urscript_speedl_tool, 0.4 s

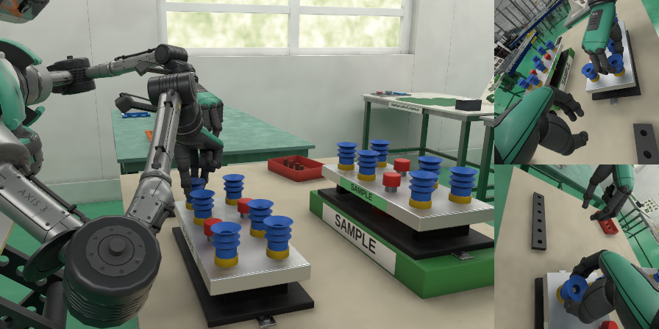R -104 261 816, 0 100 0, 28 0 96, 30, tips 15 22 124, 24 67 125, 7 68 125, -10 43 56, -22 42 51. L -106 208 997, 4 100 -5, -74 6 67, 24, tips 15 -27 124, 24 -66 125, 6 -66 125, -10 -40 66, -22 -39 59. Base. Camera 373, 0 26 97, 100 0 0

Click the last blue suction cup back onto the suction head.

speedl(in_tool([0.000, 0.000, 0.003, 0.00, 0.00, 0.00]), a=5) # right
rq_move(160) # right
set_thumb([-0.014, -0.096, 0.033]) # right
set_index([0.008, 0.055, 0.018]) # right
set_middle([0.002, 0.052, 0.020]) # right
set_ring([0.000, 0.000, 0.000]) # right
set_little([0.000, 0.000, 0.000]) # right
speedl(in_tool([0.000, 0.000, 0.000, 0.00, 0.00, 0.00]), a=5) # left
rq_move(190) # left
set_thumb([0.000, 0.000, 0.000]) # left
set_index([0.000, 0.000, 0.000]) # left
set_middle([0.000, 0.000, 0.000]) # left
set_ring([0.000, 0.000, 0.000]) # left
set_little([0.000, 0.000, 0.000]) # left
set_base([0.000, 0.000, 0.000])
